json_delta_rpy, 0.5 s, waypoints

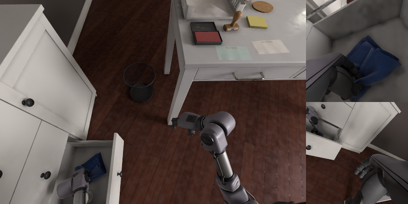R 355 -223 487, 0 0 -100, 76 64 0, 60, tips 15 9 125, 24 84 125, 5 84 125, -11 40 66, -27 37 60. L 338 380 141, -35 -5 -93, -92 -13 36, 6, tips 14 -37 123, 21 -59 125, 5 -58 125, -12 -43 56, -28 -40 51. Base. Head -20 62. Camera 220 -22 1145, 44 -16 -88, -34 -94 0

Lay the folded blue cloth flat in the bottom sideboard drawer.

{"right": {"position": {"x": 0.3, "y": 0.0, "z": 0.1}, "thumb": {"thumb_x": 0.1, "thumb_y": 0.0, "thumb_z": 0.0}, "index": {"index_x": 0.0, "index_y": 0.5, "index_z": 0.0}, "middle": {"middle_x": 0.0, "middle_y": 0.8, "middle_z": -0.8}, "ring": {"ring_x": 0.0, "ring_y": -0.2, "ring_z": 0.3}, "little": {"little_x": 0.0, "little_y": 0.0, "little_z": 0.3}}, "left": {"position": {"x": 0.5, "y": 0.1, "z": 2.9}, "rotation": {"roll": 0.1, "pitch": 0.0, "yaw": -0.1}, "grip": 0.19, "thumb": {"thumb_x": 1.1, "thumb_y": 9.0, "thumb_z": 1.4}, "index": {"index_x": 1.0, "index_y": -7.1, "index_z": 0.2}, "middle": {"middle_x": 0.0, "middle_y": -7.0, "middle_z": 0.5}, "ring": {"ring_x": 0.1, "ring_y": 1.6, "ring_z": 5.9}, "little": {"little_x": 1.1, "little_y": 2.3, "little_z": 7.6}}, "base": {"forward": 0.2, "left": 0.0, "turn_left": 0.0}, "head": {"pan": -0.1, "tilt": -0.1}}
